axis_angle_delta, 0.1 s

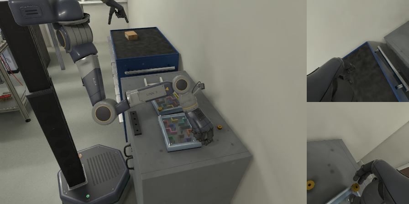R 430 -572 52, 0 0 -100, 27 -96 0, 30, tips 15 24 124, 24 69 125, 7 69 125, -10 40 66, -21 39 60. L 402 291 302, 0 0 -100, -99 12 0, 71, tips 15 12 123, 15 -104 124, 6 -44 74, -10 -41 66, -21 -39 60. Base. Camera 17 -979 643, 36 72 -60, 90 -44 0

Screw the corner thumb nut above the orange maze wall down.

right position: 0.0 -0.1 0.0; rotation: 0.00 0.01 1.00 18.5; gripper: 3.0; thumb: 0.0 0.0 0.0; index: 0.0 0.0 0.0; middle: 0.0 0.0 0.0; ring: 0.0 0.0 -0.1; little: 0.0 0.0 0.0
left position: 0.0 0.0 0.0; gripper: 7.1; thumb: 0.0 0.0 0.1; index: 0.0 -0.2 0.0; middle: 0.0 0.0 0.0; ring: 0.0 0.0 0.0; little: 0.0 0.0 0.0
base: 0.0 0.0 0.0
